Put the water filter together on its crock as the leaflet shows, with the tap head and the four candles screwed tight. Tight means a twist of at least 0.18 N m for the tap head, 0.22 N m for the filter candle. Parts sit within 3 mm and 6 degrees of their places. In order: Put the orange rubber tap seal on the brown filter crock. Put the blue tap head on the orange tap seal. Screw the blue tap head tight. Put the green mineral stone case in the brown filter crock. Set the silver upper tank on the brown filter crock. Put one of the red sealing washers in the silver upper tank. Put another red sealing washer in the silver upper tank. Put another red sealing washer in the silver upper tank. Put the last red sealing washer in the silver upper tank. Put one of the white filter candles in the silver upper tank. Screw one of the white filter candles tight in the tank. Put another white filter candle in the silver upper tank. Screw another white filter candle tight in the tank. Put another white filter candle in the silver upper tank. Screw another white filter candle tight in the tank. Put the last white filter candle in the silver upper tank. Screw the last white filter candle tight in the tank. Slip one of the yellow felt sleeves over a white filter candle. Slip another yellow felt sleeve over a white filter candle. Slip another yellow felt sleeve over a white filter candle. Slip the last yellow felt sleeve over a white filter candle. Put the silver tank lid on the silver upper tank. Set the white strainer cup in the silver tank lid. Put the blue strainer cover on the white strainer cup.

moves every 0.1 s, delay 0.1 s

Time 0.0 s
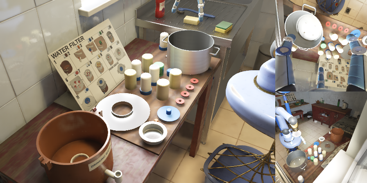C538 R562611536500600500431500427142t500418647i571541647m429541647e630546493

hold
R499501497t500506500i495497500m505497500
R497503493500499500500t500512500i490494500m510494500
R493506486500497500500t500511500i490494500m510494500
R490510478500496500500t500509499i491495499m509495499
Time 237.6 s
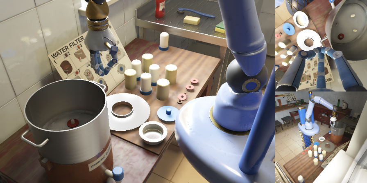C538 R475616428500600500400500499000t500493647i506503648m494503648e550528411

R537504527501506499500
R536505529500506499500
R535505529500506499500
R535508528500507499500
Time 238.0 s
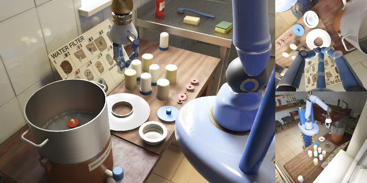C538 R491617440500600500400500507000t500493647i506503648m494503648e562525412

R536511526500507499500
R537513526500506499500
R535514527501506499500
R534515528501507499500
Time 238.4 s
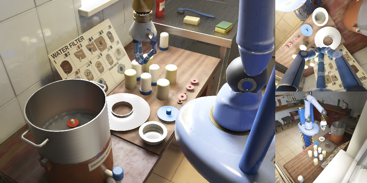C538 R507622452500600499402500517000t500493647i506503648m494503648e568524413

R534516528500507500500
R536517528500507500500
R537518528501506499500
R536519527501506499500
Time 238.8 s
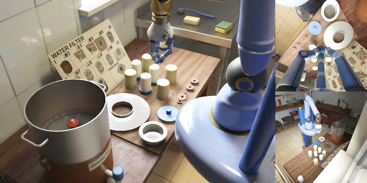C538 R522629465500600499404500528000t500493647i506503648m494503648e570524415

R535519526501507499500
R535519526501507500500
R534519525501507500500
R529521524501506499500
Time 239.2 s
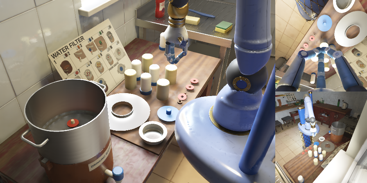C538 R538638477500600500407500537000t500493647i506503648m494503648e567525420

R524524522500506499500e480509522
R519528517e480510523
R513530510501502500500e483511523
R508530504501502500500
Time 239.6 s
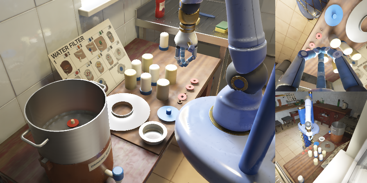C538 R549648486501600499410501544000t500493647i506503648m494503648e559529430

R503527501
R501524501
R501520501
R501514501
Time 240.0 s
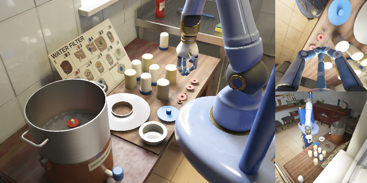C538 R551661487501600500411501546000t500493647i506503648m494503648e553534438

R500508500
R500504500
hold
hold
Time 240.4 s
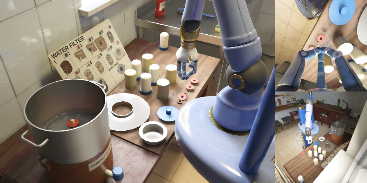C538 R551665488501600500411501546000t500493647i506503648m494503648e552536442

hold
Rt500506497i490494494m510494494
Rt500487504i508505503m492505503
Rt500456507i535520507m466520507
Rt500435502i551530504m449530504
Rt500444496i550529498m449530498
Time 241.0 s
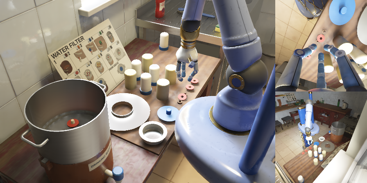C538 R551665488501600500411501546044t500465654i524514654m476514654e552536442

Ri533519494m467519494
Rt500485495i520512493m479512493
Rt500492497
Rm494503497
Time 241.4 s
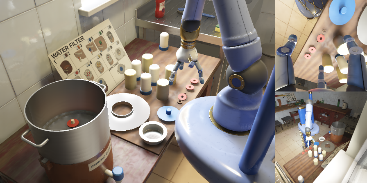C538 R551665488501600500411501546141t500420648i567539649m433539649e552536442

hold
R500500500t500510500i497498499m503498499
R500502500t500514501i492495500m508495500
R500504500t500512500i491495500m510494500
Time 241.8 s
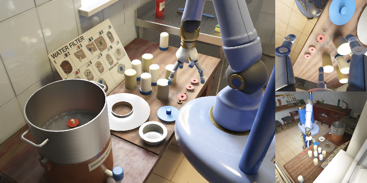C538 R551665488501600500411501546140t500423647i568539647m432539647e552536442

R500507500t500508500i491495500m510494500
R501510500t500506499i491495499m510495499
R501513501500501500500i491495500m510495500
R500514501t500505500i491495500m510494500
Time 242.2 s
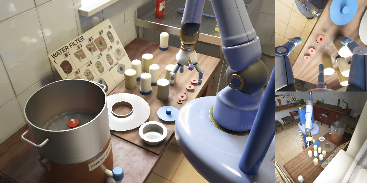C538 R551669488501600500411501546113t500435647i556532647m445532647e551537444

R500514501t500506500i490494500m511494500
R500513500501501500500t500508500i490494500m510494500
R500513500t500508500i490494500m510494499
R500512499t500508500i490494496m510494494
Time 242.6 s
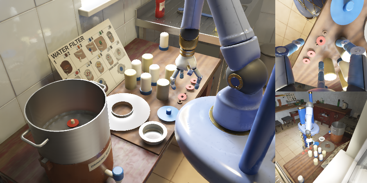C538 R551675488501600500412501547090t500442647i544525647m457525647e550541449

R500513500500501500500t500508500i490494492m510494491
R501513501t500508500i490494488m510494488
R501514501t500510497i496498494m504497494
R501514500t500512492i496498494m503498495
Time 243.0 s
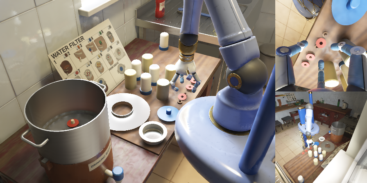C538 R551681488501600500412501548062t500453647i531518637m471517636e549544454

R500513499500501501500t500512489
R500510499t500509491i499499499m501500499
R500506500t500505500i495497498m504498498
R500503500t500498501i499500499m500500499
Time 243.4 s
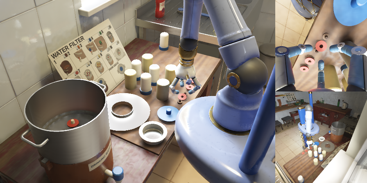C538 R552686488500600500413500549049t500467635i529516634m472516633e550548459

Rt500501497
Rt500500497
Rt500501498i501500500m499500501
hold
R500500500t500501499
R500502500
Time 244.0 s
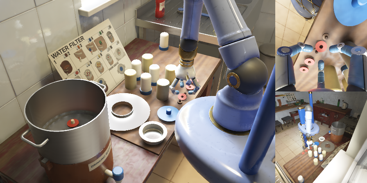C538 R552687488500600500413500549048t500467634i528516633m472516633e550548460

R500504500t500501499
R500507500t500500499
R500509499
R500511500
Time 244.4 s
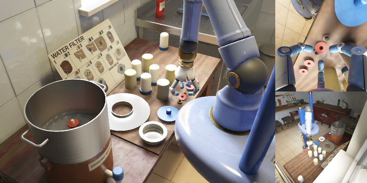C538 R552689488500600500413500549048t500468633i528516633m472516633e550550461

R500511501
R500511501
R501510500
R501506500
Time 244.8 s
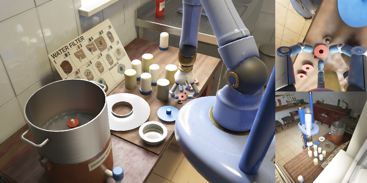C538 R552694488500600500413500549048t500468633i528516633m472516633e551553465

R500504500
R500503500
hold
R500501500
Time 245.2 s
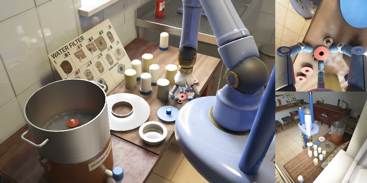C538 R552696488500600500413500549048t500468633i528516633m472516633e551555467

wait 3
R500500500
hold
R500501500
hold
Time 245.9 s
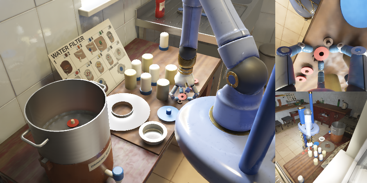C538 R552697488500600500413500549048t500468633i528516633m472516633e552555468

hold
Rt500502500i497499500m503499500
Rt500504500i495498500m504498500
Rt500504500m505498500
Ri496497500m505498500
Rt500504500i496497500m505497500
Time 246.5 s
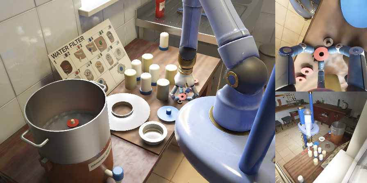C538 R552697488500600500413500549040t500472633i523514633m476514633e552556468

Rt500506500i496497500m504497500
Ri501500500m499500500
Rt500500499i498499498m502498498
Rt500501498i494497497m505496497
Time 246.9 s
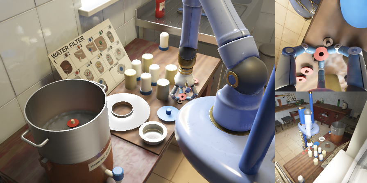C538 R552697488500600500413500549035t500475633i522513633m478513633e552556468

Rm506496497
Rt500503499
Ri495497498
hold
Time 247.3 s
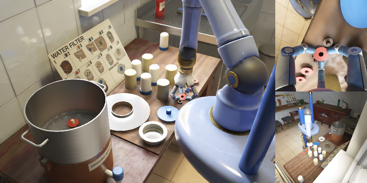C538 R552697488500600500413500549033t500475632i521512632m480512632e552556468

Rt500502499m504497498
Rt500501499i496498499m503498499
hold
R501499500
R501498500t500502499i496497498m504497498
R500497500
R500495499t500503499i496497498
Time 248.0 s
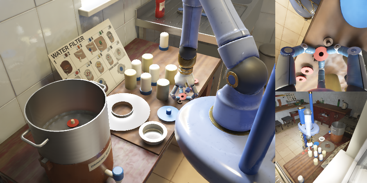C538 R552696488500600500413500549033t500474632i521512633m480513633e552555467

R500494500
R500493500
R500492500i495498497
R500492500
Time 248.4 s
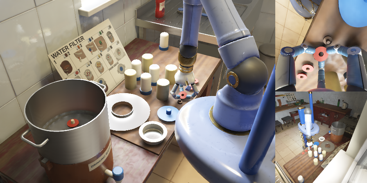C538 R552694488500600500413500549032t500475632i521512633m481512632e551553465

R500493500
R500495500t500503499i496497498m504497498
R500496500t500502500i498498500m503498499
R499497500t500501501i501500502m499500502
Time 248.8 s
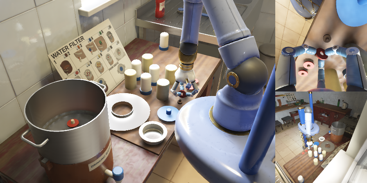C538 R552691488500600500413500549024t500477631i516510630m484510631e551551463

Rt500504501i498499502m502499502
Rt500504501i498499502m502499502
Rt500505501i497498501m503498501
Rt500504500i496498500m504498500
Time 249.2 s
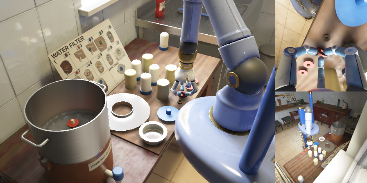C538 R551690488500600500413500549019t500481632i515509632m485508632e551551463

Rt500499500i496498500m504497500
Ri496498500m504497500
Ri496498500m504498500
Ri496497500m505498500
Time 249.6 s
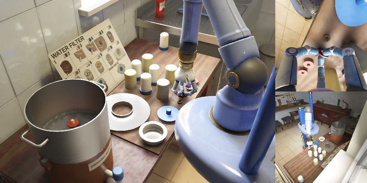C538 R551690488500600500413500549012t500482632i511506633m490506633e551551463

Ri496497500m505498500
Rt500502499i498499498m502499498
Rt500504499i495498496m504498496
Rt500504499
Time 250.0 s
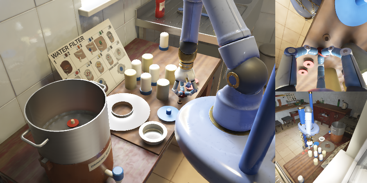C538 R551690488500600500413500549009t500482632i509504634m492504634e551551462

hold
R501499500t500502499
R501498500
R500497500m505499496
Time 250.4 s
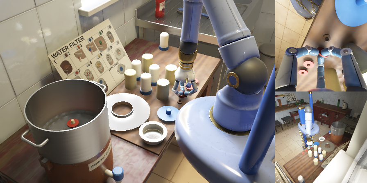C538 R552690488500600500413500549007t500484632i509504633m491504633e551551462

R500496500
R500494500m505499497
R499493500i496499497e493496492
R499492501e493496492
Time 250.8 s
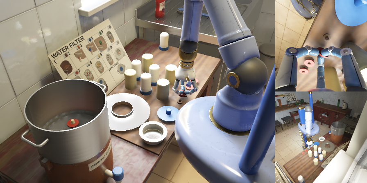C538 R552688488500600500413500549007t500485631i509504632m492503632e551549461

R500491501e497495493
R501491501e499495493
R500492500e500495494
R500493500500500499500e500496494
